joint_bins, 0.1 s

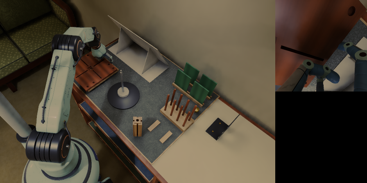R joints -42 60 65 -14 44 51, 527 430 874, 19 0 -98, 98 -1 19, 72, tips 0 28 102, 46 22 147, -47 23 147. Torso joints 322. Base. Camera 52 -391 1876, 39 40 -83, 72 -69 0

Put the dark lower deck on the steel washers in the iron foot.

126 124 137 126 124 132 137 128 128 128 129 132 127 128 132 128 128 128 128 128
